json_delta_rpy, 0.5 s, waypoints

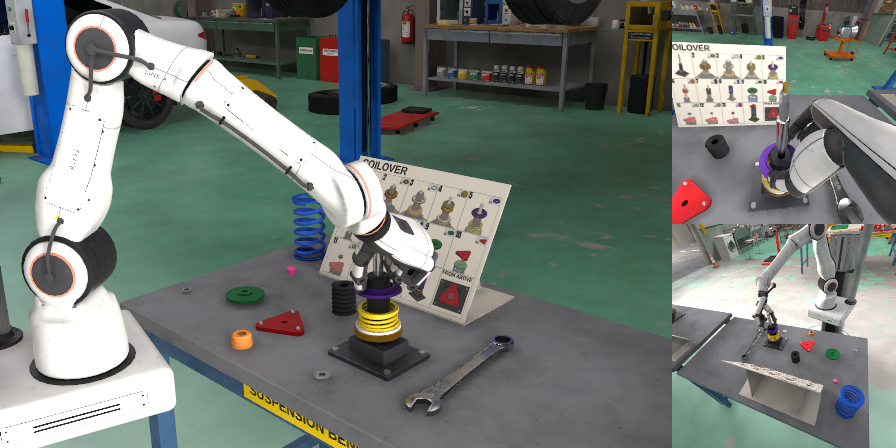R 567 -139 875, 3 50 -86, 100 -9 -2, 36, tips 21 26 177, 22 103 178, 9 64 88, -14 60 80, -31 60 72. Camera -114 -1214 1391, 46 83 -31, 87 -49 -2

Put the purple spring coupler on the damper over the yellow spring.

{"arm": {"position": {"x": -0.7, "y": 0.2, "z": -29.7}, "rotation": {"roll": -0.2, "pitch": -0.2, "yaw": -0.2}, "grip": 0.15, "thumb": {"thumb_x": 1.4, "thumb_y": 15.8, "thumb_z": -2.5}, "index": {"index_x": 1.6, "index_y": -16.3, "index_z": -3.2}, "middle": {"middle_x": 0.0, "middle_y": 0.1, "middle_z": 0.0}, "ring": {"ring_x": -0.4, "ring_y": 0.0, "ring_z": 0.0}, "little": {"little_x": 0.6, "little_y": 0.0, "little_z": -0.1}}}
